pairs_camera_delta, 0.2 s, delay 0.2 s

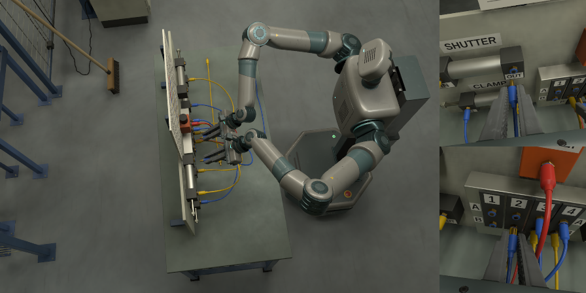R -66 -47 1850, -68 35 64, -12 -92 38, 14. L -52 55 1690, -74 33 58, -12 -92 37, 14. Base. Camera 2715, -4 -38 -93

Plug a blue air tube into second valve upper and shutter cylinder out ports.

R: position x=+0 y=-2 z=+1 grip=-14 | L: position x=+0 y=-2 z=+0 grip=-14 | base forward=+0 left=+0 turn_left=+0.0
